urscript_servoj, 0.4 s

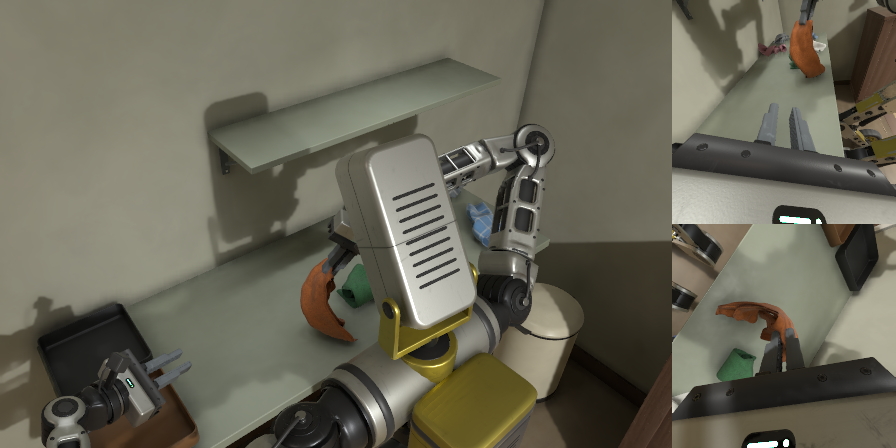R joints 148 46 -115 133 -63 50 -60, 333 -57 185, 33 45 -83, 52 64 56, 7. L joints 79 98 -82 112 164 -64 69, 353 275 141, 20 -94 -28, -91 -8 -40, 17. Torso joints 224. Base. Camera -303 468 917, 61 -52 -60, -65 -76 0
servoj([2.5869, 0.7964, -2.0014, 2.3179, -1.1066, 0.8680, -1.0464]) # right
rq_move(239) # right
servoj([1.3788, 1.7188, -1.4285, 1.9567, 2.8663, -1.1216, 1.2117]) # left
rq_move(214) # left
set_torso([0.224])
set_base([0.000, 0.000, 0.0000])

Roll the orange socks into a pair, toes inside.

servoj([2.5745, 0.9559, -1.9040, 2.2585, -0.9729, 0.8969, -1.3259]) # right
rq_move(237) # right
servoj([1.3778, 1.7193, -1.4305, 1.9570, 2.8665, -1.1208, 1.2082]) # left
